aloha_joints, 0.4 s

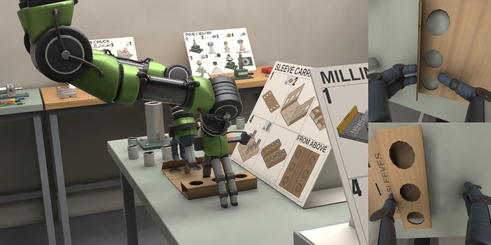R joints 2 -1 76 42 -76 83, 438 -159 865, 1 1 -100, -10 -100 -1, 126, tips 0 -75 146, 12 75 146, -12 75 147. L joints -22 7 68 27 -69 97, 449 57 859, 3 24 -97, -10 -97 -24, 34, tips 0 23 128, 12 -28 132, -12 -28 132. Torso joints 845. Base. Camera -78 -1244 1284, 37 90 -21, 92 -39 -6
[-0.379, 0.114, 1.187, 0.472, -1.210, 1.691, 0.27, 0.000, 0.023, 0.128, 0.012, -0.028, 0.132, -0.012, -0.028, 0.132, 0.030, -0.024, 1.333, 0.733, -1.319, 1.441, 1.00, 0.000, -0.075, 0.146, 0.012, 0.075, 0.146, -0.012, 0.075, 0.147, 0.845, 0.000, 0.000, 0.000]

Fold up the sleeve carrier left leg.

[-0.265, 0.113, 1.149, 0.752, -1.245, 1.485, 0.14, 0.000, 0.016, 0.125, 0.012, -0.017, 0.128, -0.012, -0.016, 0.128, -0.012, -0.013, 1.288, 0.667, -1.264, 1.484, 0.93, 0.000, -0.071, 0.147, 0.012, 0.074, 0.147, -0.012, 0.073, 0.147, 0.844, 0.000, 0.000, 0.000]
